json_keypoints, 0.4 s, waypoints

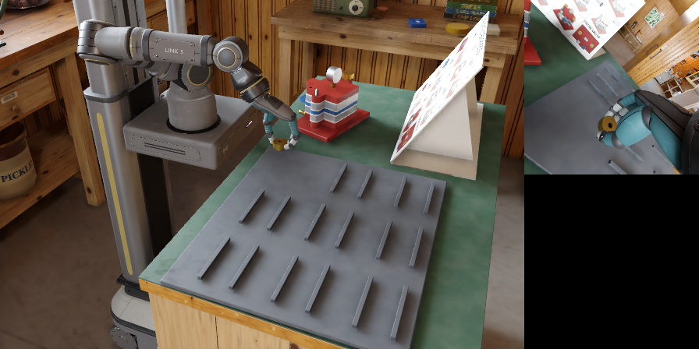R 384 -183 94, 0 0 -100, 100 -3 0, 23, tips 13 22 104, 17 57 105, 3 58 105. Base. Camera 728 -1112 657, -32 77 -55, 92 38 -1
{"arm": {"points": [383.8, -182.8, 213.7, 362.7, -182.2, 93.7, 405.7, -183.3, 93.8], "thumb": [12.9, 21.7, 103.8], "index": [17.4, 56.8, 104.7], "middle": [3.2, 57.9, 104.7]}, "base": [0.0, 0.0, 0.000]}

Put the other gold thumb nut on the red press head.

{"arm": {"points": [387.9, -29.6, 277.9, 374.0, -32.7, 157.9, 401.9, -27.3, 157.9], "thumb": [13.9, 36.5, 99.6], "index": [17.0, 46.6, 101.9], "middle": [3.6, 51.8, 102.8]}, "base": [0.0, 0.1, 0.000]}
